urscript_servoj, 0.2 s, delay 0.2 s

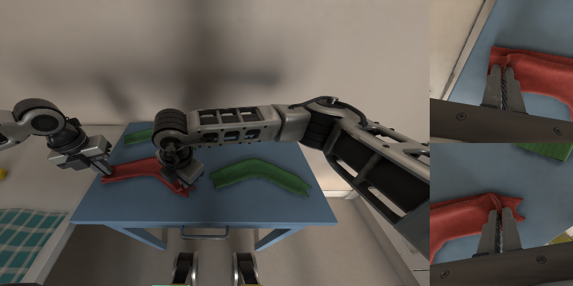R joints 76 1 -90 101 -105 90 -44, 317 89 168, 3 5 -100, -59 -81 -5, 5. L joints 61 80 -71 119 83 -81 56, 354 336 167, 2 -5 -100, 30 -95 6, 4. Torso joints 365. Base. Head 0 48. Camera 119 1 556, 67 0 -74, 1 -100 0
servoj([1.3346, 0.0179, -1.5671, 1.7600, -1.8372, 1.5740, -0.7743]) # right
rq_move(244) # right
servoj([1.0587, 1.3933, -1.2369, 2.0780, 1.4427, -1.4158, 0.9825]) # left
rq_move(246) # left
set_torso([0.365])
set_base([0.000, 0.000, 0.0000])
set_head([0.0056, 0.8363])

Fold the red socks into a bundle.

servoj([1.3312, 0.0513, -1.5725, 1.8219, -1.8421, 1.5772, -0.7454]) # right
rq_move(162) # right
servoj([1.0488, 1.4238, -1.2372, 2.0762, 1.4509, -1.3992, 0.9529]) # left
rq_move(195) # left
set_head([0.0075, 0.8361])
